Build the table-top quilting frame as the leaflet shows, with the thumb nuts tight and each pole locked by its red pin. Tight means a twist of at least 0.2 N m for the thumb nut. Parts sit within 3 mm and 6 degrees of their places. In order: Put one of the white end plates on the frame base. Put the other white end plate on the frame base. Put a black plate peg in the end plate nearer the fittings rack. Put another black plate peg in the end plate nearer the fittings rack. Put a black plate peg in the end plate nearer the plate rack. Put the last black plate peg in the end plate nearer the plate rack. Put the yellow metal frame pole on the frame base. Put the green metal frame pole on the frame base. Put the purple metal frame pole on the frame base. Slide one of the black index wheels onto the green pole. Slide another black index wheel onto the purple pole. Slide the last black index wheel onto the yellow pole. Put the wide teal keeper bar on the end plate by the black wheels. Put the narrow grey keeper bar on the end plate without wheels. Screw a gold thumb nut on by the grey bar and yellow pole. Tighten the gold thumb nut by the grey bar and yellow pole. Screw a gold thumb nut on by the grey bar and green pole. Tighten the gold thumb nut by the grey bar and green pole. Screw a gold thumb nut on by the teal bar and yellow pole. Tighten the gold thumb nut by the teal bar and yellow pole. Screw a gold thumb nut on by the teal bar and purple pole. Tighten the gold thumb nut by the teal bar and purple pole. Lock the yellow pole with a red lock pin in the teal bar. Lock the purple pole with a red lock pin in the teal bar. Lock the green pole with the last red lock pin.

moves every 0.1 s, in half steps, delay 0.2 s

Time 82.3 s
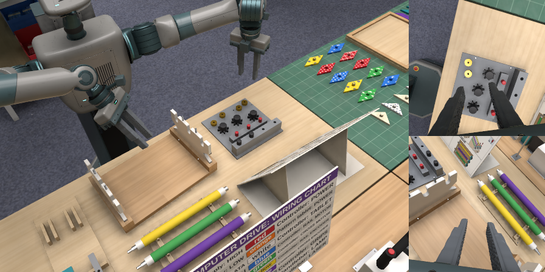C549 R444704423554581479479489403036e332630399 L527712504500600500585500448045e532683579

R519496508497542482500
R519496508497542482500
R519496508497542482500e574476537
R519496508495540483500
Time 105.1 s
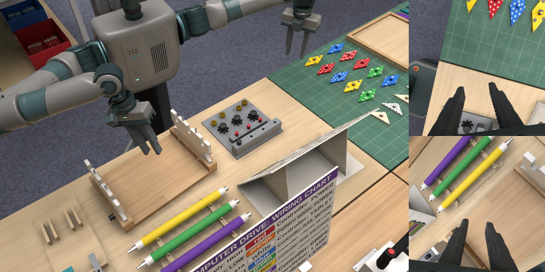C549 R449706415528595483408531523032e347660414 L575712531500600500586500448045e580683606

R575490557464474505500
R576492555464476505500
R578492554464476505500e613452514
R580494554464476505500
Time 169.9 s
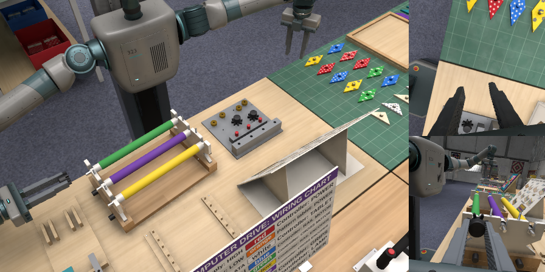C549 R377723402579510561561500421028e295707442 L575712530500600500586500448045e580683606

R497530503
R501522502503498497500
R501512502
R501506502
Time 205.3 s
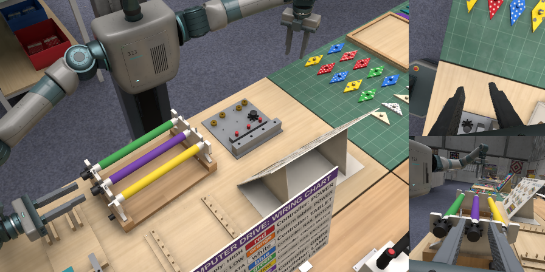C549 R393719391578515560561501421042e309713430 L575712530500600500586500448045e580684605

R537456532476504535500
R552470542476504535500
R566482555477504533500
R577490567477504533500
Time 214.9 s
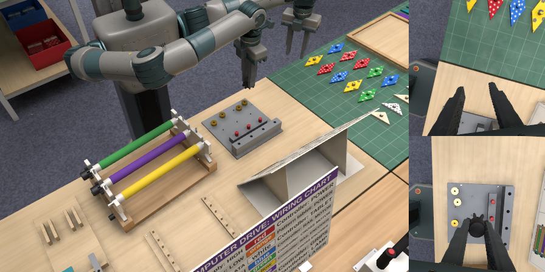C549 R526708490501600500547500412028e452654450 L575712531500600500586500448045e580683605

R413494421507500494500
R413496421505500495500
R413496421505498495500
R413496421504498493500
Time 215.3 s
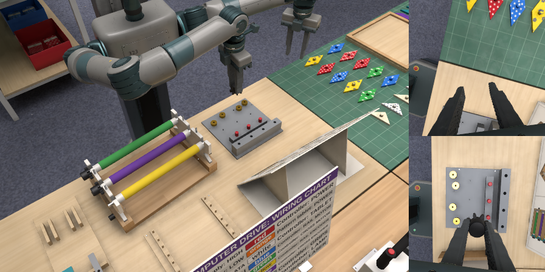C549 R513706478505600503547500412028e438651437 L575712530500600500586500448045e580683605

R411496422504498493500
R411496422505500495500
R410496424505500495500e393520447
R412496426505500495500
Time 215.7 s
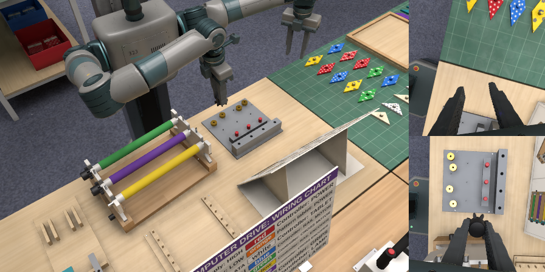C549 R499705465509599505548500412028e421654424 L575712531500600500586500448045e580683606

R412494426504500493500
R412494426504498493500
R412494424505498495500
R412496424505500495500
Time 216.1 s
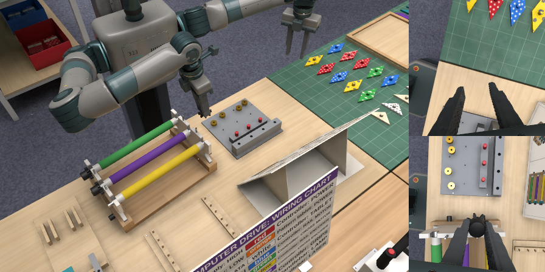C549 R485705452513599508548501412028e402658415 L575712531500600500586500448045e580683605

R411496422505500495500
R411498422506500492500
R412498424507498488500e383538487
R414500425511498485500
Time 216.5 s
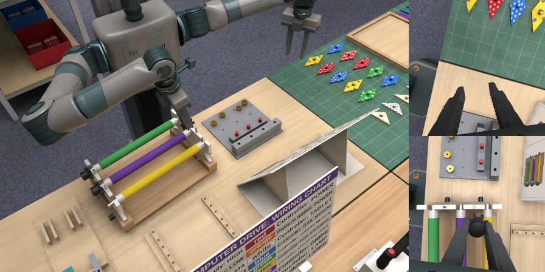C549 R471704439517598511549502413028e384663410 L575712531500600500586500448045e580684606

R414502425513498478500
R416506425518498473500
R419506426519498470500
R419508426521496468500
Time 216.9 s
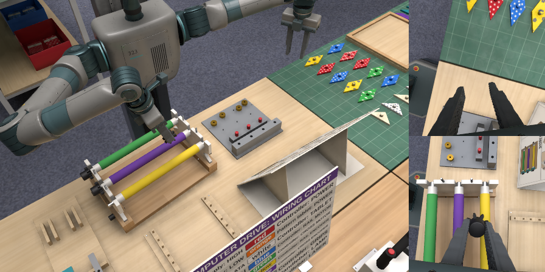C549 R457704426526595518550502413028e363671408 L575712531500600500586500448045e580683606

R419506426521496468500
R418506424521496468500
R420506424521498468500
R421508426521498468500
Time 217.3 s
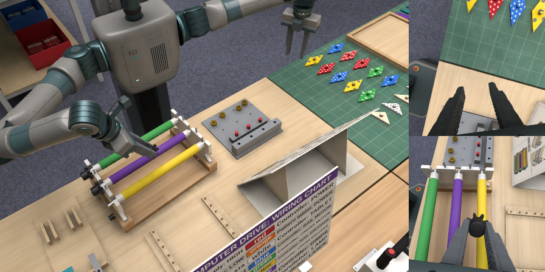C549 R444706413542586530552503415028e343683410 L575712531500600500586500448045e580683606

R421506426521498468500e433542530
R417502428521498468500 Le503502495
R417500428521498468500
R415502429521498468500
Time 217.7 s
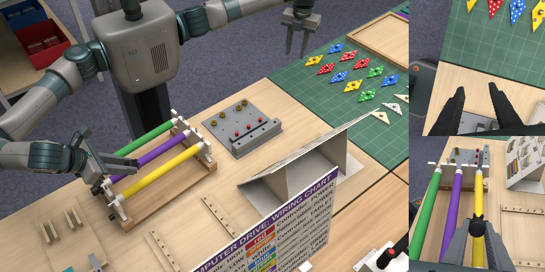C549 R431707400557572540555504416028e329692415 L575712530500600500586500448045e580683606

R417502428521496468500
R418504430521496468500
R431514440520496466500
R444528451520498466500
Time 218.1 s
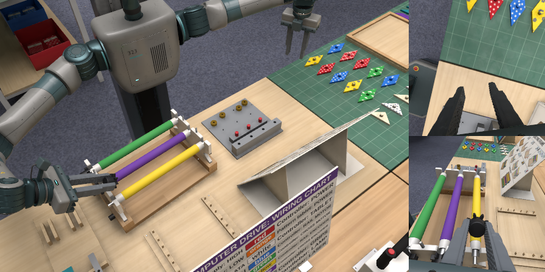C549 R417707388568554549557504418028e323698419 L575712530500600500586500448045e580684606

R463544468522496465500
R477556481524496465500
R483562490523496463500
R485562491524496465500e526562497
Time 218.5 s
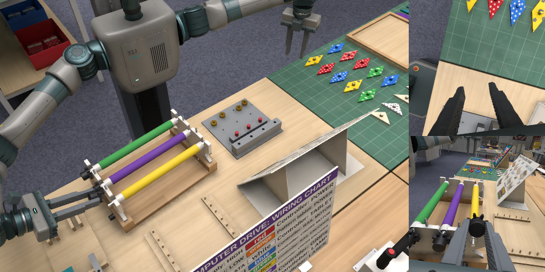C549 R408712380576533556559502419028e323705419 L575712530500600500586500448045e580684606

R488556493521496468500
R490550492518498473500
R495542497511498480500
R499536502509498487500
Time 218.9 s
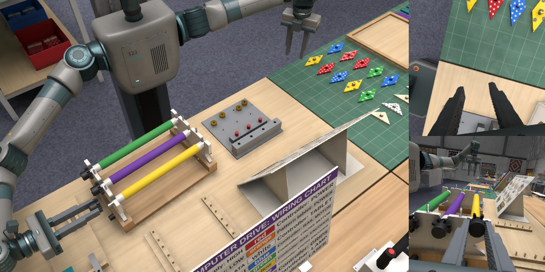C549 R406723378579510561561501421028e327715419 L575712530500600500586500448045e580684606

R502530506504500493500
R502524506503500495500
R501514504
hold
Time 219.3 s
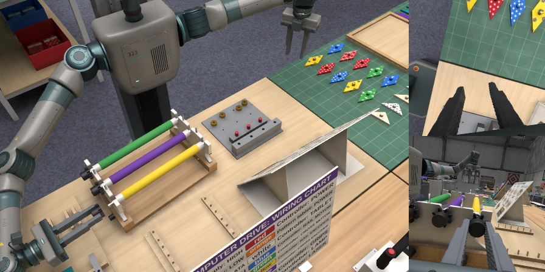C549 R406729378579501561561500421028e331721418 L575712530500600500586500448045e580684606

hold
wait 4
R501498504
hold
hold
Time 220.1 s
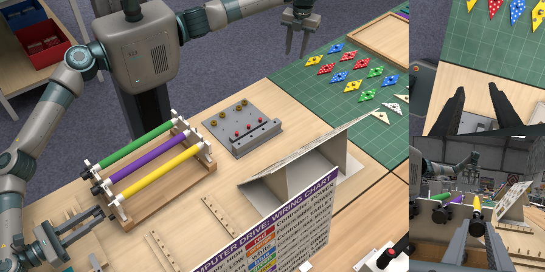C549 R406730378579500561561500421028e331723419 L575712530500600500586500448045e580684606

hold
R504500507
R510500514
R513500517
R512498515
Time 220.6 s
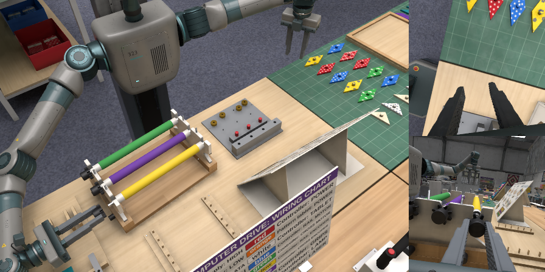C549 R406730378579500561561500421028e331723419 L575712530500600500586500448045e580684606

R512496513
R511498510
R511498510
R508498508
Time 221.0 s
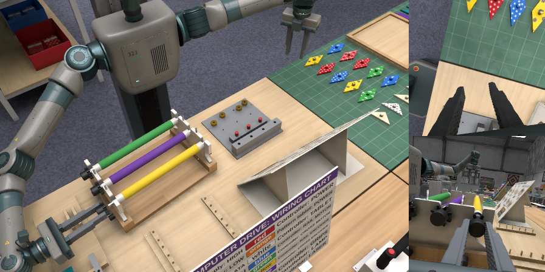C549 R409730380579500561561500421028e329723420 L575712530500600500586500448045e580684606

R506498509
R506498507
R506498509
R506498509
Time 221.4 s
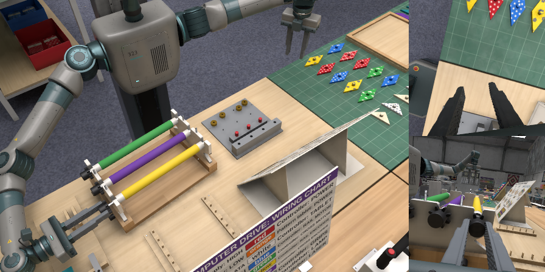C549 R410730382579500561561500421028e328724420 L575712530500600500586500448045e580684606

hold
hold
hold
hold
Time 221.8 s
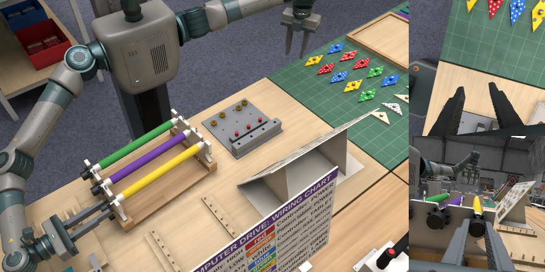C549 R411730382579500561561500421028e328724421 L575712530500600500586500448045e580684606

R503498503
R506498507
R508498508
R509498510
R506498509
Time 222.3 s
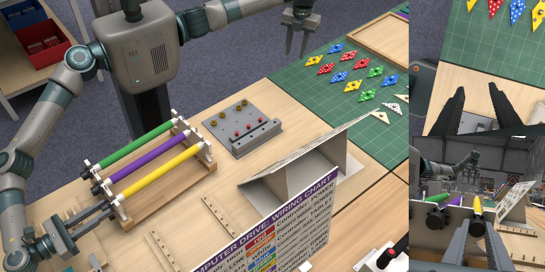C549 R412730383579500561561500421028e328724421 L575712530500600500586500448045e580684606

R506498509
R504500507
R506500507
R506500507
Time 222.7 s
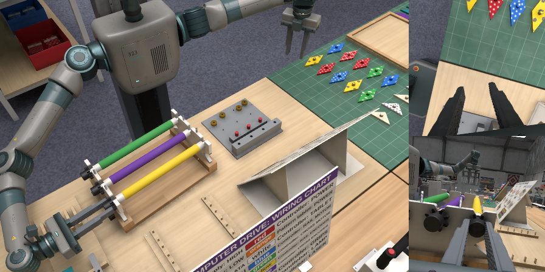C549 R413730384579500561561500421028e327724421 L575712530500600500586500448045e580684606

R506500507
R506500507
hold
hold
R503500505
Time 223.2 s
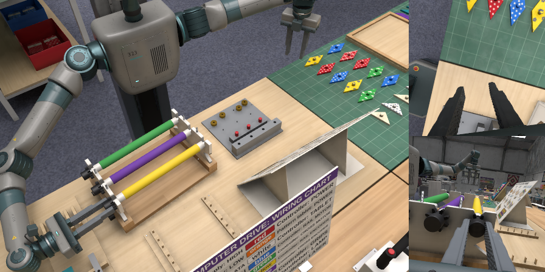C549 R413730384579500561561500421028e327724421 L575712530500600500585500448045e580684605

R501500502
R498500499
R493500498
R490500494
R490500494
hold
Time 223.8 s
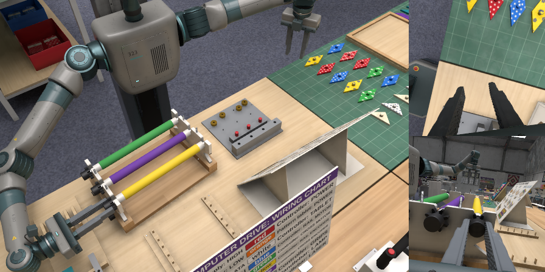C549 R413730384579500561561500421028e327724421 L575712531500600500586500448045e580684606

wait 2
R498500501
R501500502
R501500504
R503498503
hold
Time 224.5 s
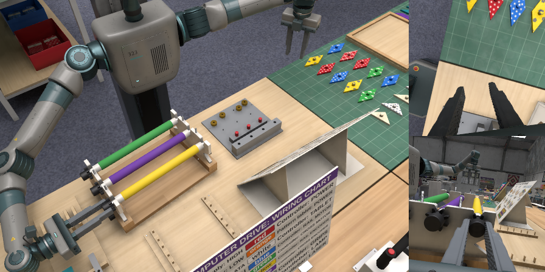C549 R413730383579500561561500421028e328724421 L575712531500600500586500448045e580684606

R501498504
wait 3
R501498502500500500514
hold
hold
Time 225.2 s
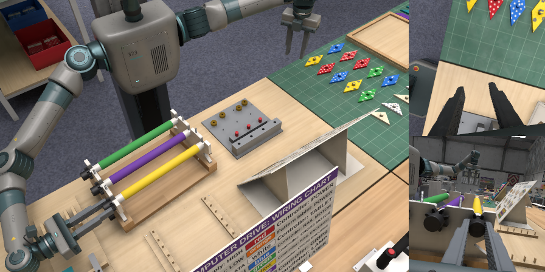C549 R413730383579500561561500421028e327724421 L575712530500600500586500448045e580684605

R499498502
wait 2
R491498496
R480496489
R474492480
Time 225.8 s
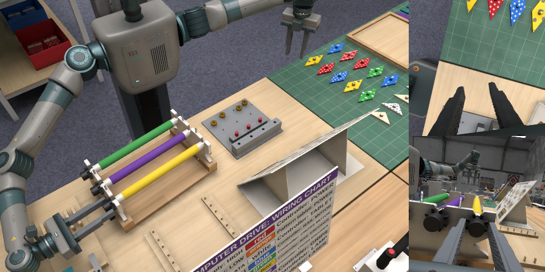C549 R413730383579500561561500421042e327724421 L575712530500600500586500448045e580684606

R473490476501502502500
R476486477502506506500
R480482478501512512500
R486474477503518518500
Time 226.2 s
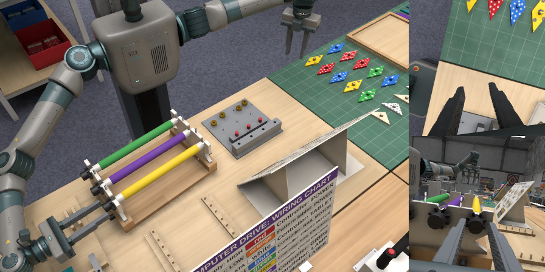C549 R409729380579500561561501421042e329724420 L575712530500600500586500448045e580684606

R490466476502524524500
R492464471504528530500
R494468469504530532504e451448517
R492478463506532531500
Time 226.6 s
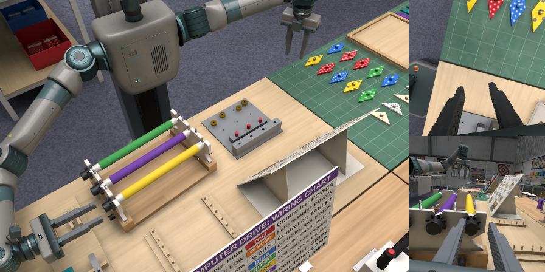C549 R407725376585508553552508415042e324719421 L575712530500600500586500448045e580684606

R491490459506532531500
R490498455504532532500
R490500455504532532500
R490502455505532534500
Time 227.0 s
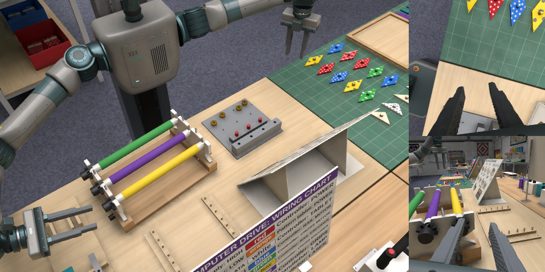C549 R406722369590523538534519408046e317711424 L575712531500600500586500448045e580684606

R488502455505532534500
R490502455504532532500
R490502455504530532505
R490504455504530532500
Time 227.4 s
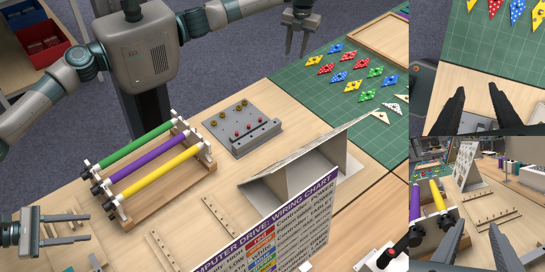C549 R405723362589540523512526404046e313706425 L575712530500600500586500448045e580684605

R488504455505530534500
R488506455505532534500
R486504454505532534500
R487504456504532532500
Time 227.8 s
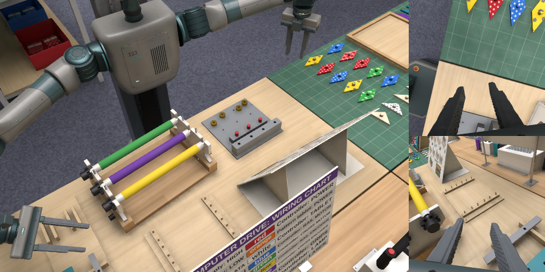C549 R403724354583556509491529405051e313701425 L575712530500600500586500448045e580684605

R486504454504532532500
R487508456504532532503
R488512455505532534500
R490518455505532534496
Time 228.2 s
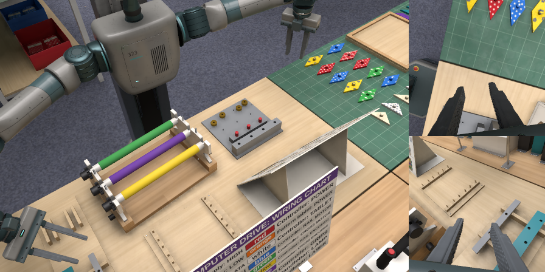C549 R401725346571570497468528410052e315697423 L575712530500600500586500448045e580684605

R490520455505530534500
R490522453505530534500
R489524451505530534500
R489524451505532534500
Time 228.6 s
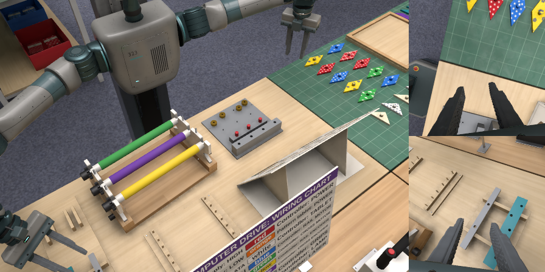C549 R399728338555582488448523418050e321692419 L575712530500600500586500448045e580684605

R490522453504532532500
R490522455504532532500
R489520457502530532500
R490522463502526531500
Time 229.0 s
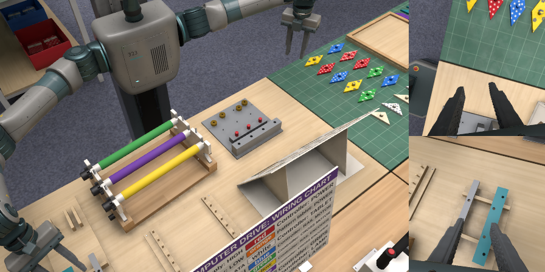C549 R398733330536592483431514429050e331689415 L575712530500600500586500448045e580684606

R490524470503522526500
R493530479503516518500
R495534489501512512500
R497532495
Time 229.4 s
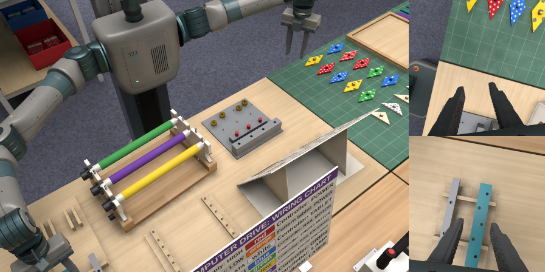C549 R397737323518596481420503440050e342686411 L575712530500600500586500448045e580684606

R498528501
hold
R499508502
hold
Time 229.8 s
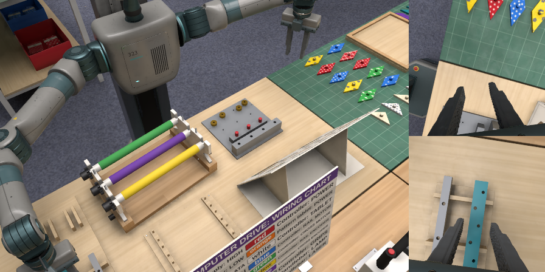C549 R396742322514597480417500444050e345687409 L575712530500600500586500448045e580684606

hold
hold
R499510502500500500503
R499522502500500500496
R498534501e502510499
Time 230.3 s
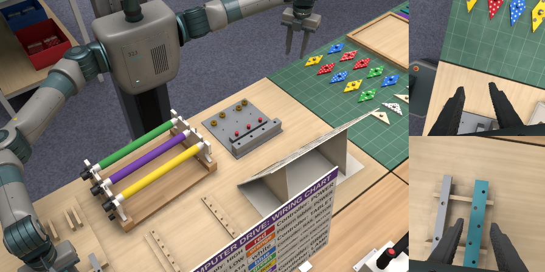C549 R396743322514597480417500444050e345688409 L575712531500600500586500448045e580684606

R498538501500500500495 Le501498496
R500536500
R501534502
R502526499
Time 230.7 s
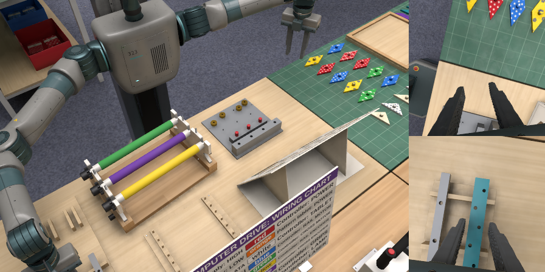C549 R396748322514597480417500443043e345689409 L575711530500600500586500448045e580683606

R501522502e504506499
R499514502 Le501498496
R499506502499500498503e504500499
hold
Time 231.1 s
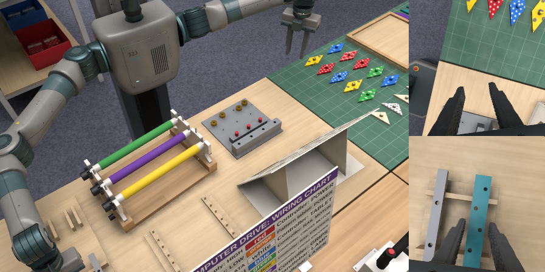C549 R397753322513597480417500443043e345692409 L575712530500600500586500448045e580683606

R498498501500500500496
hold
R499498502
hold
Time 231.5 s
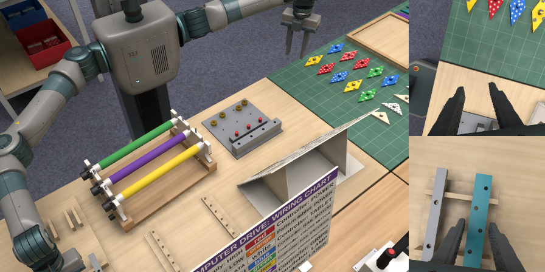C549 R397754322514597480417501444042e345692409 L575712530500600500586500448045e580684606

hold
R499498502500500500460
R499498502500500500460
R499498502500500500490
R499498502500500500490
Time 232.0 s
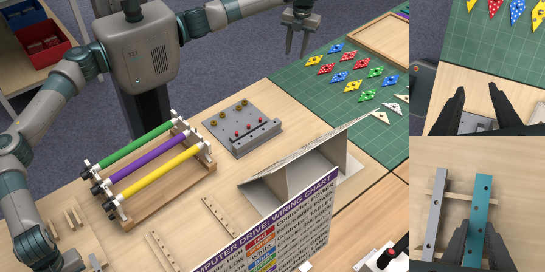C549 R397754322514597481418500443029e345692409 L575712530500600500586500448045e580684606

R499498502500500500490
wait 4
R499486502
R499474502
R499464502
R497460505
R498454507
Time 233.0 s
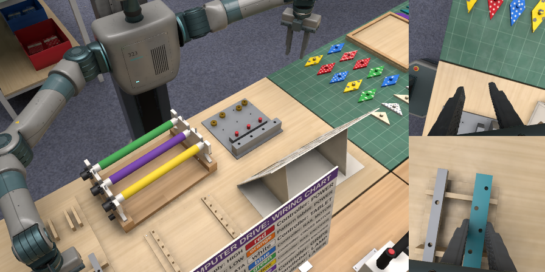C549 R396752322514597481417500443029e345692409 L575712530500600500586500448045e580684606

R498446509
R498430515
R497414521
R495400528500498500500
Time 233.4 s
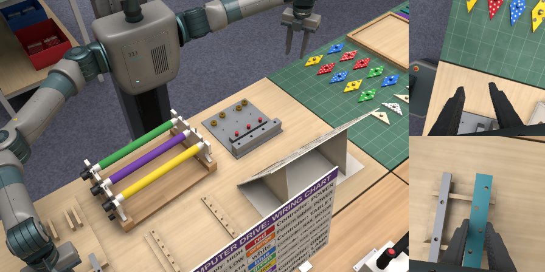C549 R396745323514597480417500443029e344688410 L575712530500600500586500448045e580684606

R494394533
R497398542
R500408554500498500500
R505430573
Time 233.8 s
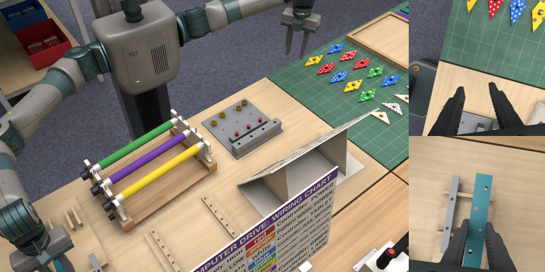C549 R396729327514597480418500443029e342682411 L575712531500600500586500448045e580684606

R509450591500496500500
R515466606
R517474613502496499500
R520476617
